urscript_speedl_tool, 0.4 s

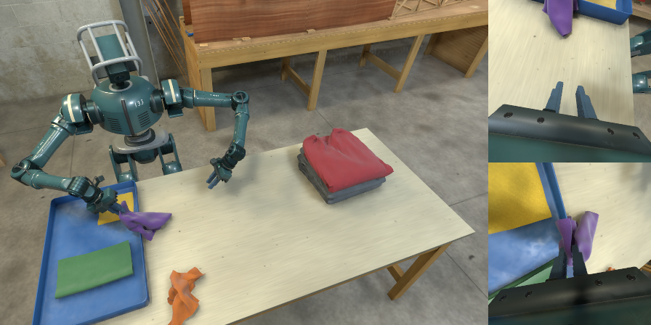R -512 999 729, 43 89 13, 86 -45 26, 11. L -158 1032 910, -61 76 -20, -31 0 95, 26. Base. Camera 1938, 0 70 71, 100 0 0

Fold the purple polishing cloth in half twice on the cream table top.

speedl(in_tool([-0.002, -0.097, 0.023, -0.28, 0.00, 0.00]), a=5) # right
rq_move(239) # right
speedl(in_tool([0.000, 0.000, 0.000, 0.00, 0.00, 0.00]), a=5) # left
rq_move(195) # left
set_base([0.000, 0.000, 0.000])
